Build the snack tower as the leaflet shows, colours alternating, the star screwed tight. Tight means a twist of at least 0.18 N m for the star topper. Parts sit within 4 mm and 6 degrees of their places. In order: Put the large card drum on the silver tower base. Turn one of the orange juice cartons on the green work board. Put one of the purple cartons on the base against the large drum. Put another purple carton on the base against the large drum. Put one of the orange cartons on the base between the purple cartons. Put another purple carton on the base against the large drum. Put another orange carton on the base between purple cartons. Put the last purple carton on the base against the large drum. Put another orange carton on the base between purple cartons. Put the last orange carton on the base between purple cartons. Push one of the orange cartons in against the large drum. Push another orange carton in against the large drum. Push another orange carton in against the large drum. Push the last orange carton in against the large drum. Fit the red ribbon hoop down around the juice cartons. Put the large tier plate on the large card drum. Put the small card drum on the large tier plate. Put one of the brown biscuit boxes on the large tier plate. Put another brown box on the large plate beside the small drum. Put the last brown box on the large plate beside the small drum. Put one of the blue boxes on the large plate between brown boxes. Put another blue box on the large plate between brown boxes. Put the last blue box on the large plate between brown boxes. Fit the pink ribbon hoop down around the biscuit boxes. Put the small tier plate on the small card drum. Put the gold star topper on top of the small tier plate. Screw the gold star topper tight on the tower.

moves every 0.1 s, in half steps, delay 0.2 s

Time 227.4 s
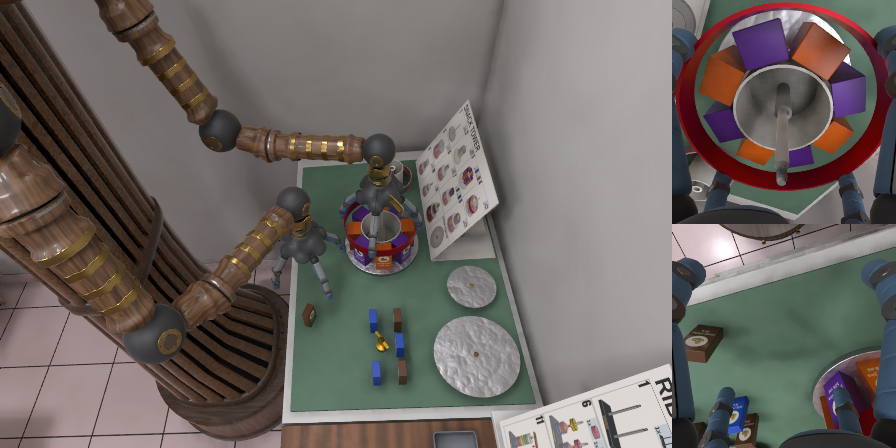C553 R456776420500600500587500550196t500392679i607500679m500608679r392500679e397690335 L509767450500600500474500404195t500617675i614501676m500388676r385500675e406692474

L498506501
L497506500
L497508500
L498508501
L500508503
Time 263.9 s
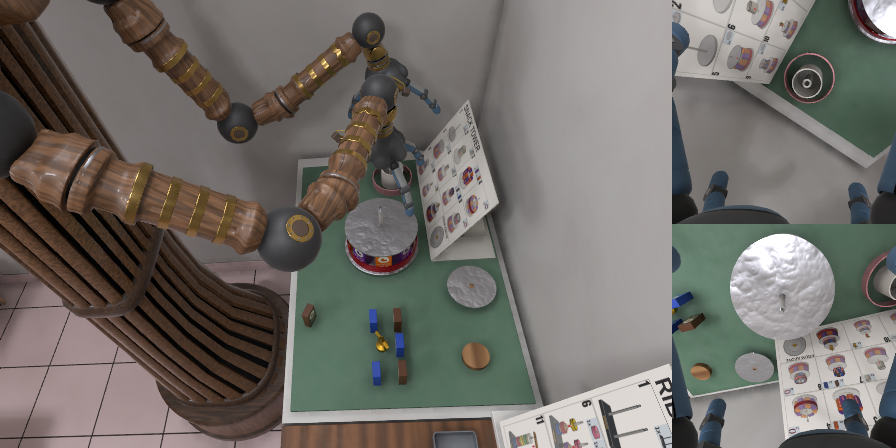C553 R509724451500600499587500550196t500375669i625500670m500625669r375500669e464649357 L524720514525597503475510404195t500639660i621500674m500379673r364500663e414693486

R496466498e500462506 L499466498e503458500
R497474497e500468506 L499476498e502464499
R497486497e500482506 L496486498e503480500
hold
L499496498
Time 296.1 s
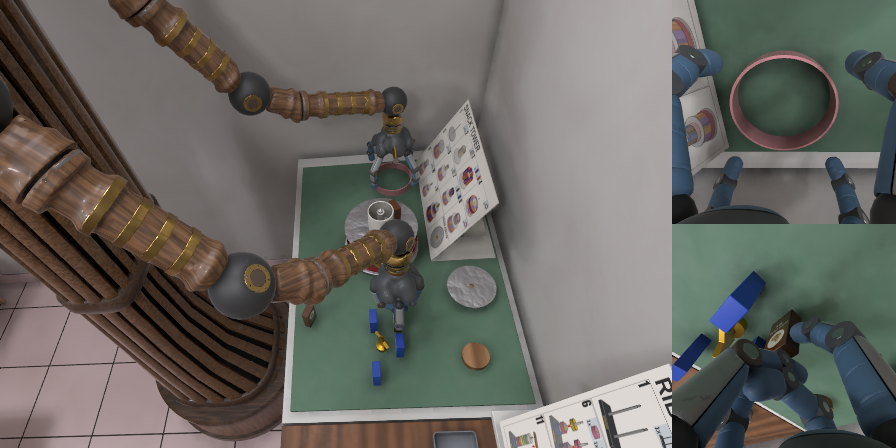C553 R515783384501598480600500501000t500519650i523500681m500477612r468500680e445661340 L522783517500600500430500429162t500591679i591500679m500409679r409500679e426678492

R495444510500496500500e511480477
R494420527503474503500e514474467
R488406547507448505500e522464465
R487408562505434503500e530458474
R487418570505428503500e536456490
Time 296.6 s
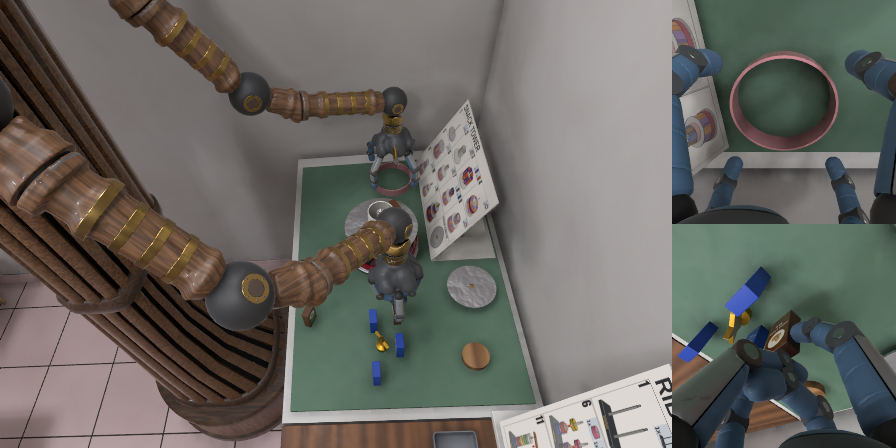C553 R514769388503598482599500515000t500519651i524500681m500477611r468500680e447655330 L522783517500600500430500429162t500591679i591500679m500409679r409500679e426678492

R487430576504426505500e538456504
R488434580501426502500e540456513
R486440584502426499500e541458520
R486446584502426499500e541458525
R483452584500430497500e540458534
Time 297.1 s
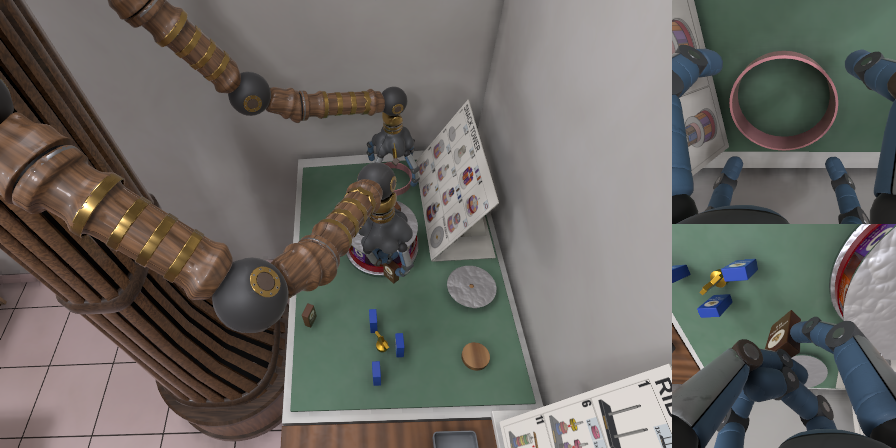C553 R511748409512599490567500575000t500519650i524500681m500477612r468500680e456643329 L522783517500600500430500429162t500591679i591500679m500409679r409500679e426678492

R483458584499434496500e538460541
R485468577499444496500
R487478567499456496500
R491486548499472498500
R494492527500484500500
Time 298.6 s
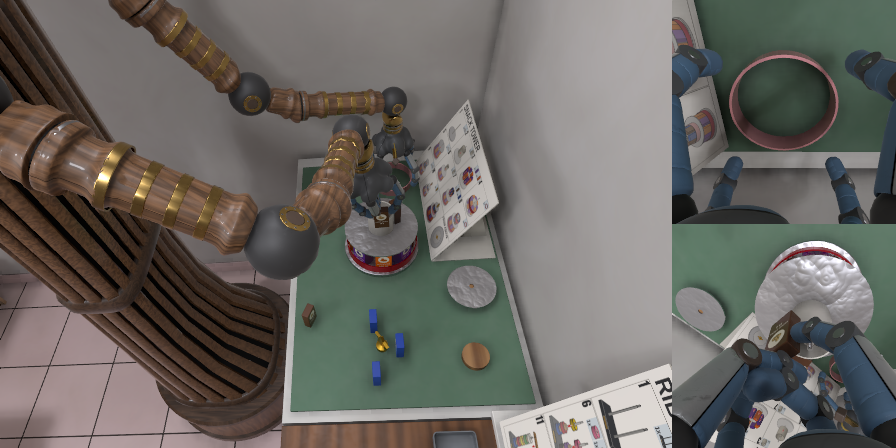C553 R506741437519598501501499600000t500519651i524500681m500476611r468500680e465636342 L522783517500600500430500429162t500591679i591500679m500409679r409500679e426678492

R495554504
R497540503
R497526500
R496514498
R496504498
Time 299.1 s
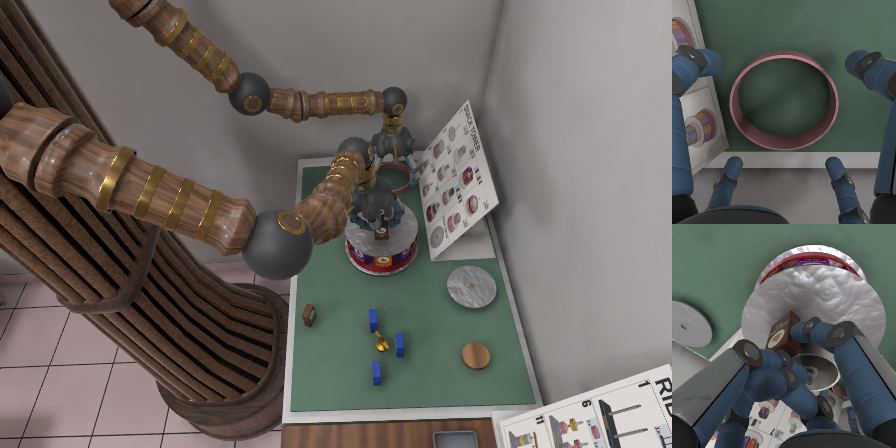C553 R507756437518598502502498600000t500519650i524500681m500477611r468500680e462642347 L522783517500600500430500429162t500591679i591500679m500409679r409500679e426678492

R497502497
hold
hold
hold
hold
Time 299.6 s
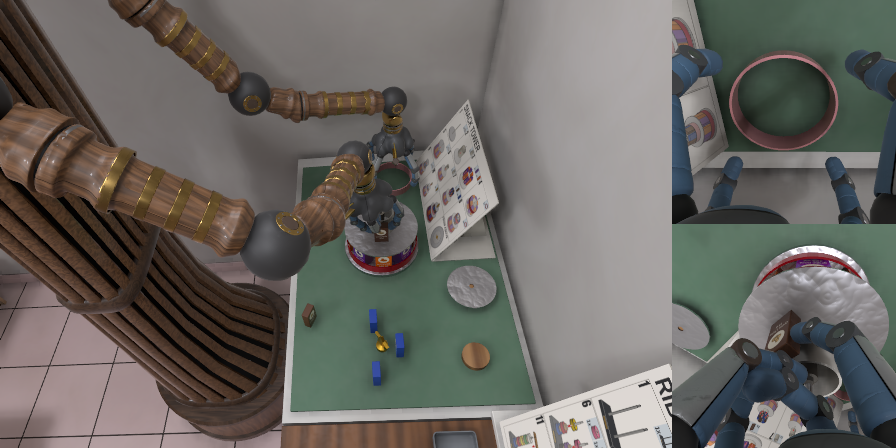C553 R506757438518598502502498600000t500519650i523500681m500477611r468500680e462643347 L522783517500600500430500429162t500591679i591500679m500409679r409500679e426678492

Rt500509488i504500500r497500500
Ri506500500r494500500
Ri508500501r493500500
Rt500509489
Rt500509490i501500500r499500500
Rt500509490i499500498r502500499
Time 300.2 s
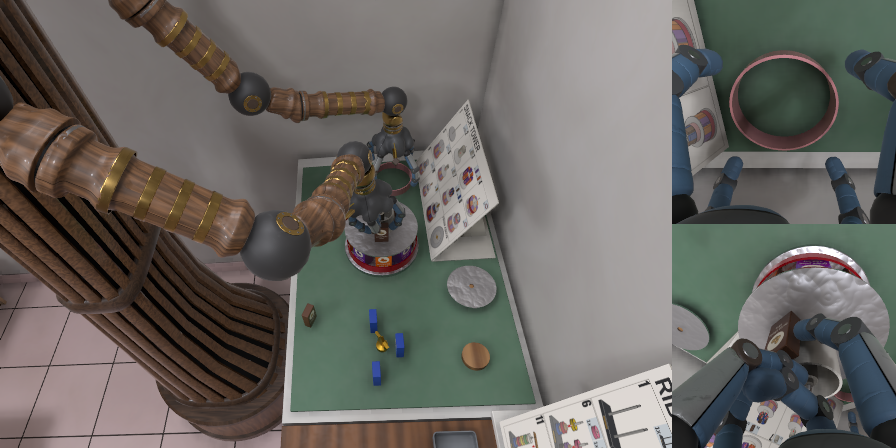C553 R506757437518598502502498600000t500519649i530500682m500476611r461500680e461643347 L522783517500600500430500429162t500591679i591500679m500409679r409500679e426678492

hold
Ri500500498
Rt500509488
Rt500509488
Ri501500500
hold
Rt500509489
R497492500t500509490
R495484497t500509490
R488470486
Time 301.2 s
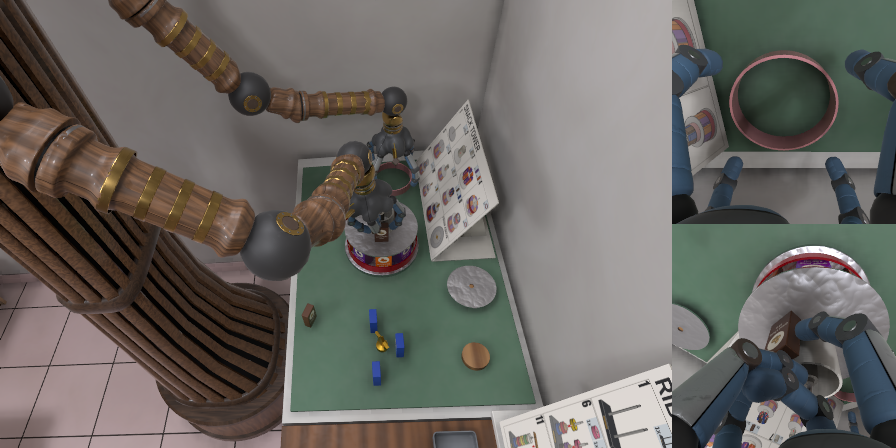C553 R506757438519598502502498600000t500519650i530500679m500476611r463500679e462643347 L522783517500600500430500429162t500591679i591500679m500409679r409500679e426678492

R473458473498496501500
R447464448495474504500t500509488e507466441
R425480430492454507500t500509488e506458431
R427494429491452508500
R437502443491458508500
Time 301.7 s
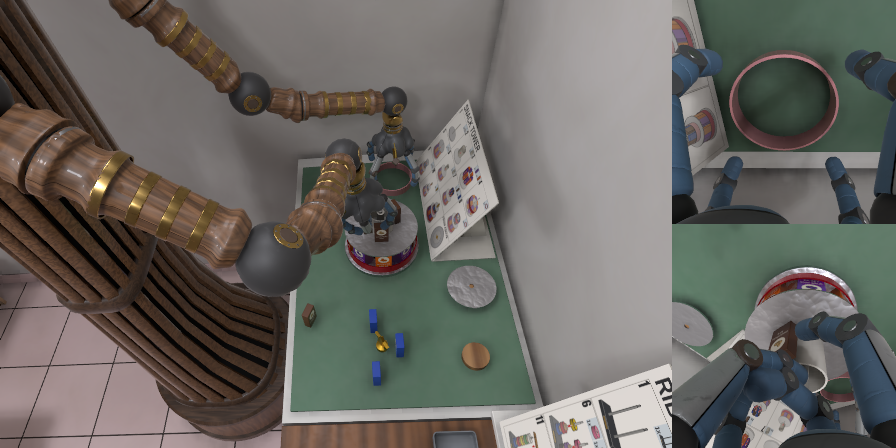C553 R496749427517599502483501599000t500519649i530500679m500477611r463500679e462636333 L522783517500600500430500429162t500591679i591500679m500409679r409500679e426678492

R456504462494472505500t500509489
R473504478497484505500t500509490
R488504489t500509490
hold
hold
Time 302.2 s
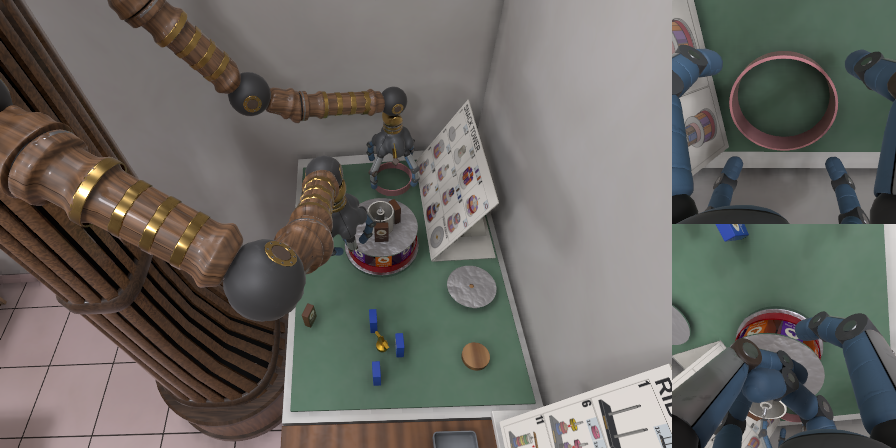C553 R486750418512599502461503592000t500519651i530500679m500476611r463500679e462632325 L522783517500600500430500429162t500591679i591500679m500409679r409500679e426678492

Rt500509488
Rt500509488
Re485522495
R497498500e467544486
Re458554486
Rt500509490e457556490
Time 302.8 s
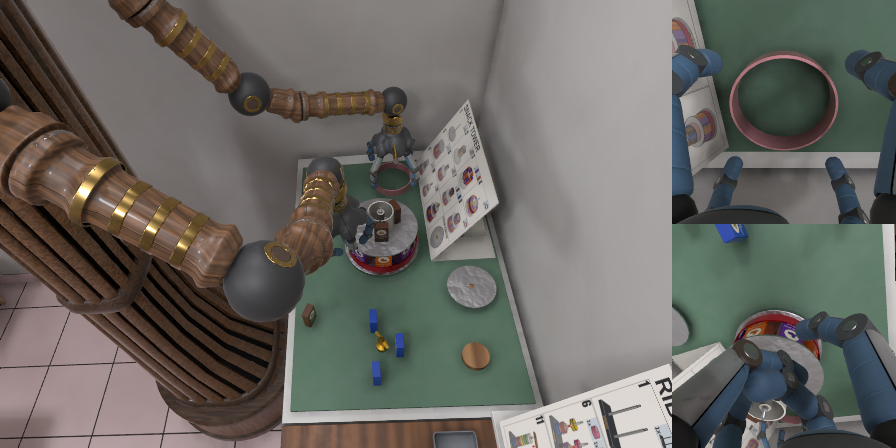C553 R486750418512599501461503592000t500519649i530500679m500476611r463500679e458636324 L522783517500600500430500429162t500591679i591500679m500409679r409500679e426678492

Re457556493
Re455554497
Re453554501
Rt500509488e453552504
Rt500509488e453550507
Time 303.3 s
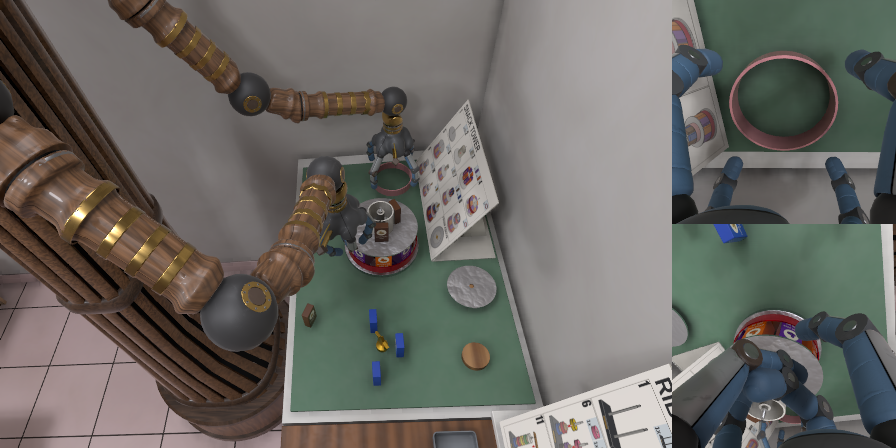C553 R486750418511599502461503592000t500519650i530500679m500477611r463500679e446651322 L522783517500600500430500429162t500591679i591500679m500409679r409500679e426678492

Re453550510
Re454548514
Rt500509490e452546518
Re452544521
Rt500509490e452542524
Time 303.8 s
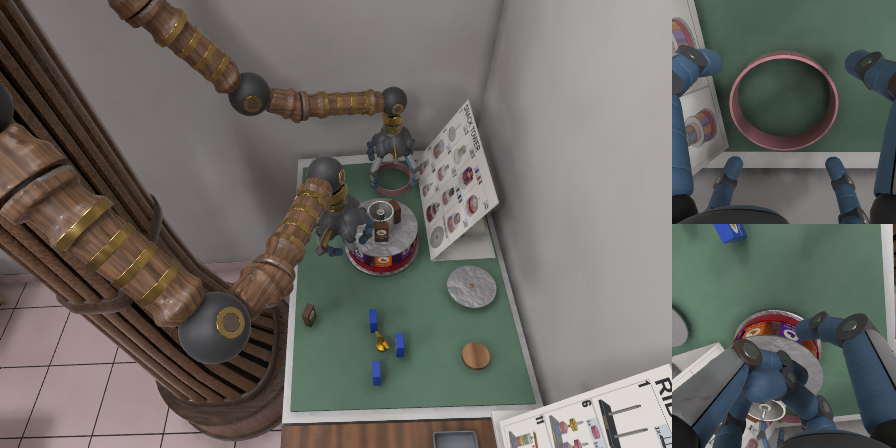C553 R486750418511599502461503592000t500519649i530500679m500476611r463500679e432665324 L522783517500600500430500429162t500591679i591500679m500409679r409500679e426678492

Re453542525
Re454540530
Rt500509488e454536532
Rt500509488e455534534
Re457532535
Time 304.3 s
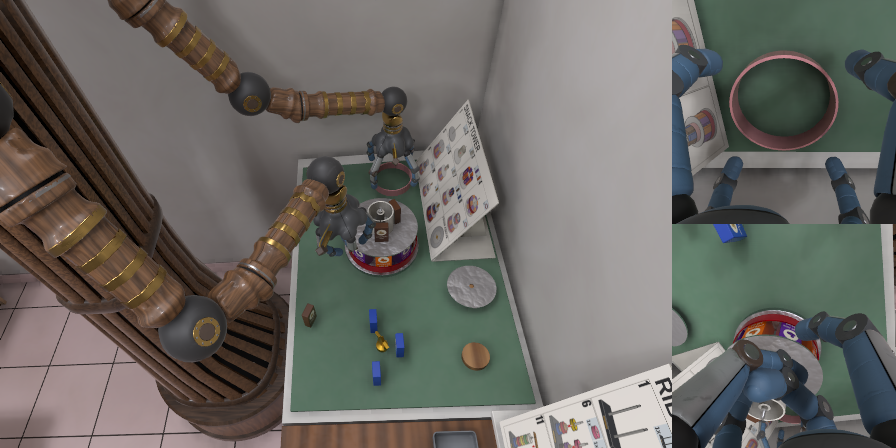C553 R486750418511599502461503592000t500519650i530500679m500477611r463500679e418676331 L522783517500600500430500429162t500591679i591500679m500409679r409500679e426678492

Re458530540
Re459528541
Rt500509490e460526543
Re463522543
Re463518543
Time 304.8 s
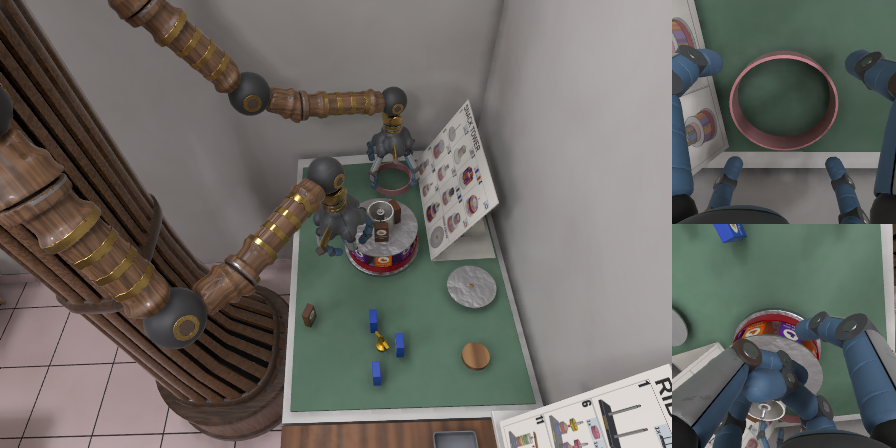C553 R486750418511599502461503592000t500519650i530500679m500476610r463500679e405685342 L522783517500600500430500429162t500591679i591500679m500409679r409500679e426678492

Re466516543
Rt500509488e478512533
Rt500509488
hold
hold
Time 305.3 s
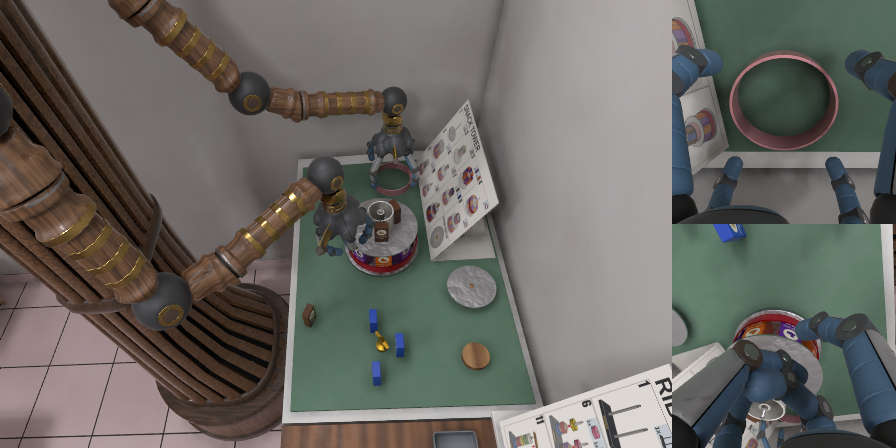C553 R486750418511599502461503592000t500519649i530500679m500477611r463500679e397689351 L522783517500600500430500429162t500591679i591500679m500409679r409500679e427678492

R487504488500494500500t500509490
R473510478498488501500
R468512472498484501500t500509490e479500476
R465514469497480503500e502490442
R464518462497478503500e518482423
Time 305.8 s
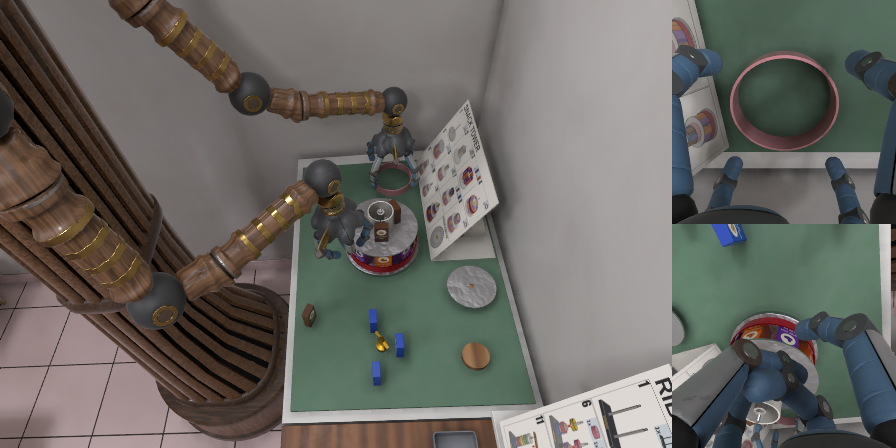C553 R482751415511599502455503589000t500519651i530500679m500476610r463500679e392690349 L522783517500600500430500429162t500591679i591500679m500409679r409500679e427678492

R463520461497476505500t500509488e515480426
R450530448495466507500
R433542436497452508500t500509488
R427548429498446510500
R430548429496448511500t500509490e506458410
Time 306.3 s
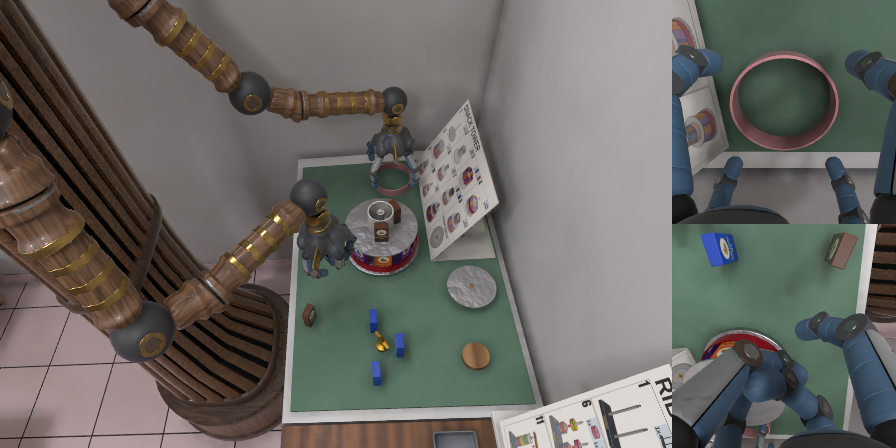C553 R471758404508600500433505574000t500519649i530500679m500477611r463500679e393683324 L522783517500600500430500429162t500591679i591500679m500409679r409500679e427678492

R443544441498458510500e504466435
R456538456498470507500t500509490e503474455
R471526473500480506500
R482516486501488504500
R492506494t500509488
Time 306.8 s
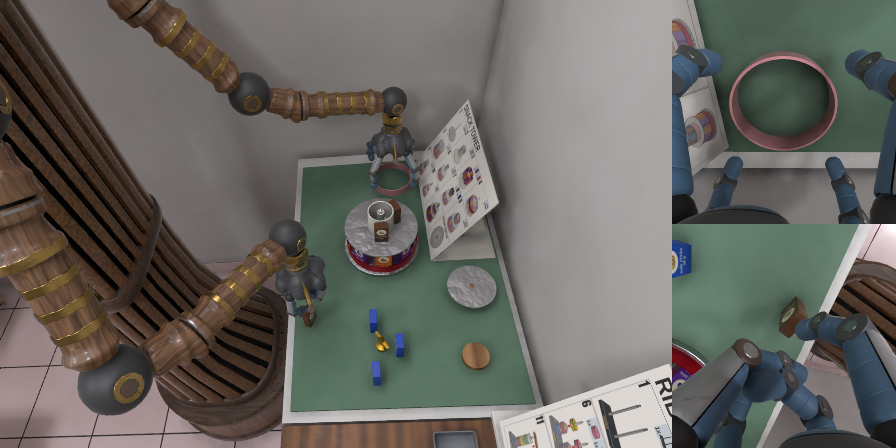C553 R455771388501600500409501542000t500519651i530500679m500477611r463500679e394674307 L522783517500600500430500429162t500591679i591500679m500409679r409500679e427678492

hold
R498498501t500509488
hold
Rt500509490
hold
R498500501
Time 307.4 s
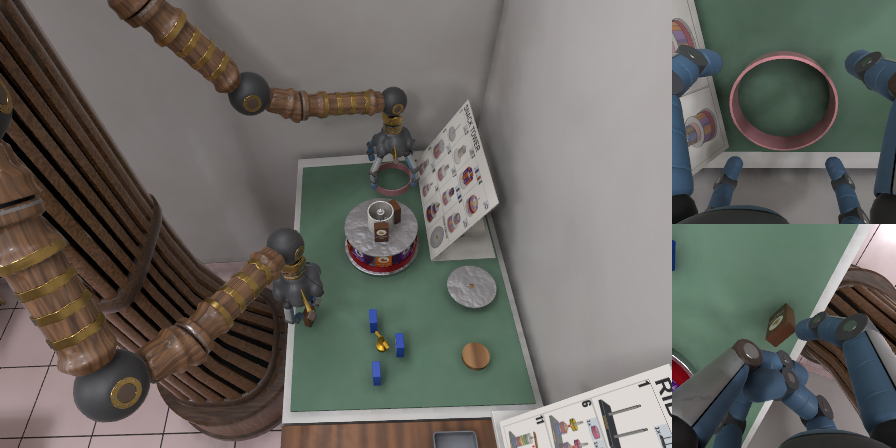C553 R454772387500600500408500539000t500519651i530500679m500476610r463500679e394674306 L522783517500600500430500429162t500591679i591500679m500409679r409500679e427678492

hold
R498500501
Rt500509488
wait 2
Ri505500500r502500500
hold
Rt500509490
hold
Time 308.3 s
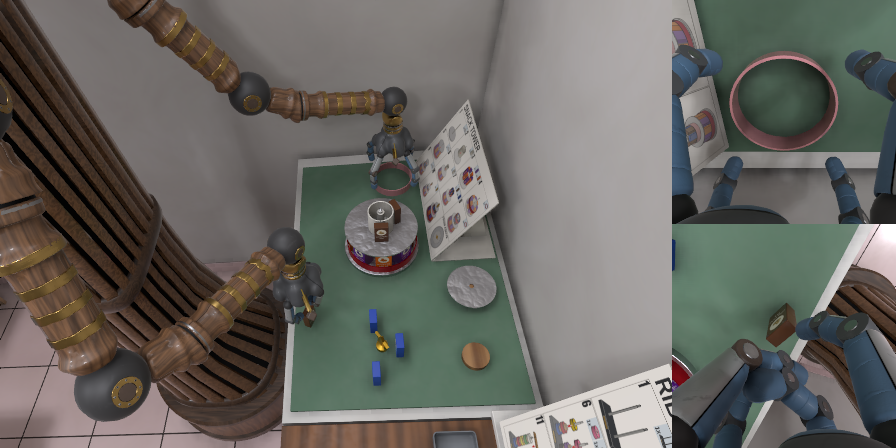C553 R454772388500600500408500539000t500519650i533500679m500476610r464500679e394674306 L522783517500600500430500429162t500591679i591500679m500409679r409500679e427678492

Rt500509489
hold
Rt500509488
Rt500509488
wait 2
R500508503t500509490
R500518503
R498528504499502498500t500509490
R500532503
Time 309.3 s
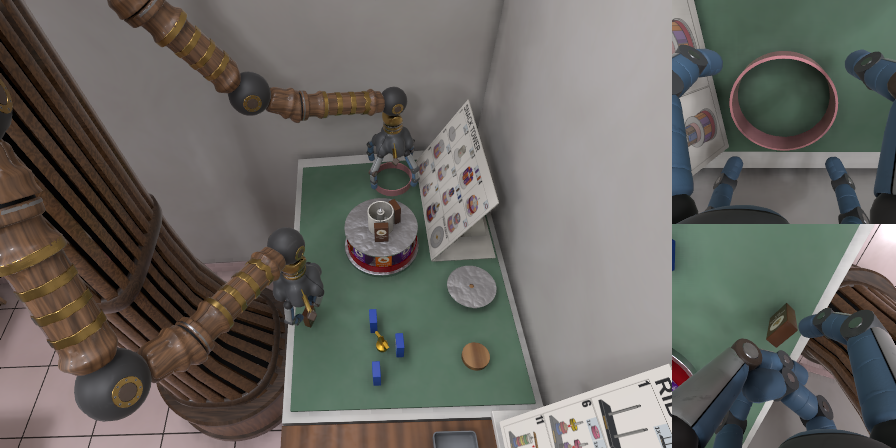C553 R454774388500600500408500539000t500519650i535500679m500476610r465500679e395674307 L522783517500600500430500429162t500591679i591500679m500409679r409500679e427678492

R500528503
R498518504t500509488e496508514
R497510503
R497506503t500509488
hold
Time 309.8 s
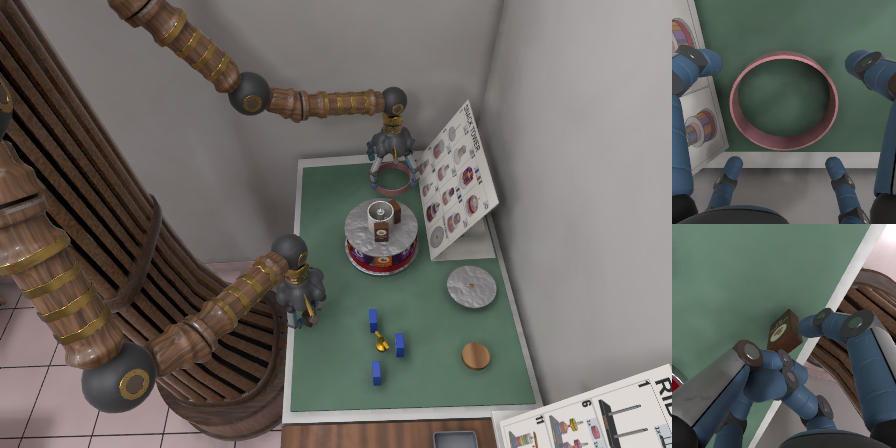C553 R454781389500600500408500540000t500519649i535500679m500477611r465500679e394676311 L522783517500600500430500429162t500591679i591500679m500409679r409500679e427678492

R499500498t500509490
hold
Rt500509490
Ri492500500r507500501
hold
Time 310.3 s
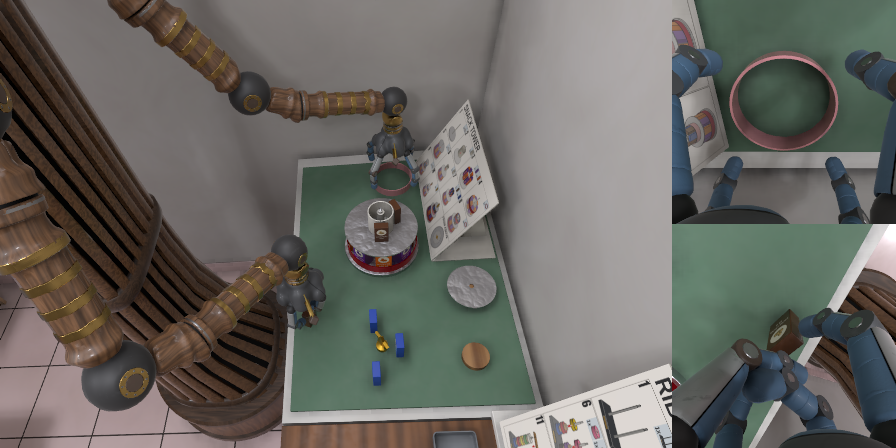C553 R454782389500600500408500540000t500519651i535500679m500476610r465500679e394676311 L522783517500600500430500429162t500591679i591500679m500409679r409500679e427678492

Rt500509488i491500500r508500500
Rr506500499
Rt500509488i495500499r507499498
Ri492500497r510499497
Rt500509490i490499496r513499496
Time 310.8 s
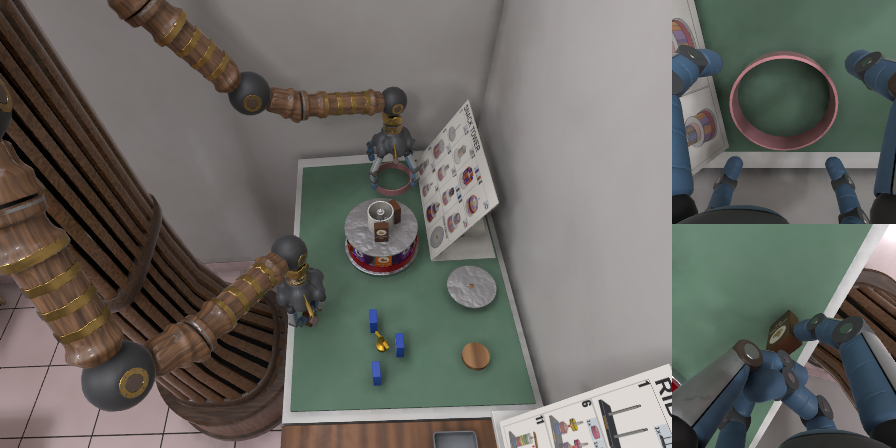C553 R454781389500600500408500540000t500519649i528500680m500476611r472500680e394676311 L522783517500600500430500429162t500591679i591500679m500409679r409500679e427678492

Ri487499494r514499494
Rt500509490i485499493r515500493
Ri484500492
hold
hold
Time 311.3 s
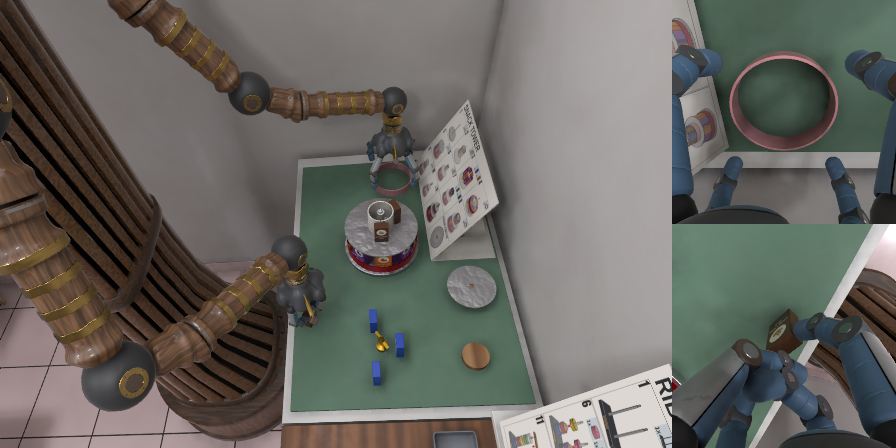C553 R454781389500600500408500540000t500519650i528499680m500477611r473499680e394676311 L522783517500600500430500429162t500591679i591500679m500409679r409500679e427678492

R498494501
R498486501
R501466504
R508444512
R518424532500502500500e516506515
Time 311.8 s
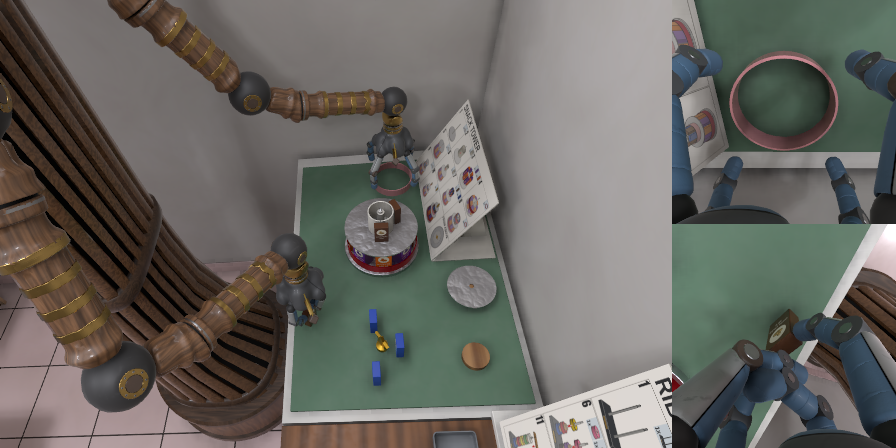C553 R455778389501600500408501540000t500519651i527499680m500477611r473500680e395675310 L522783517500600500430500429162t500591679i591500679m500409679r409500679e427678492

R531412553e523516538
R542412569498504501500e536522559
R549420577498504501500e545522575
R547432578500504500500e546520580
R545442575e540518582
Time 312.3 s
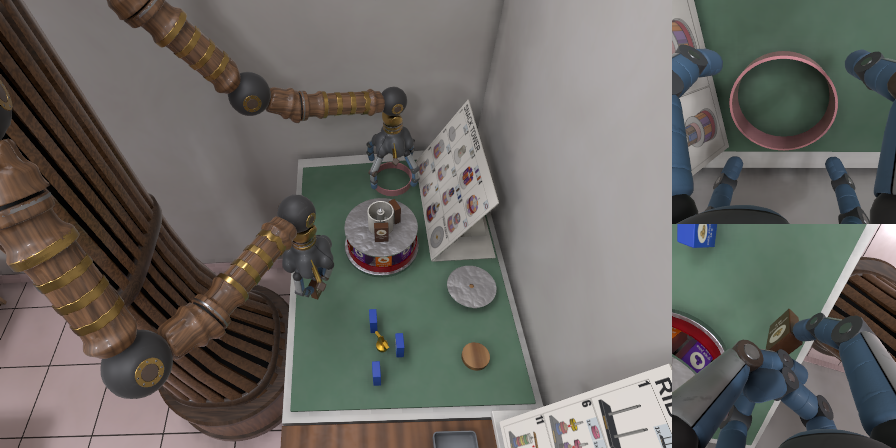C553 R464756404500600500409500542000t500519650i527499680m500477611r473500680e402679320 L522783517500600500430500429162t500591679i591500679m500409679r409500679e427678492

R541452571499504498500e536516583
R537462563e541506571
R534468560500504497500e550494554
R537472561e570478537
R538472565502502499500e598456523
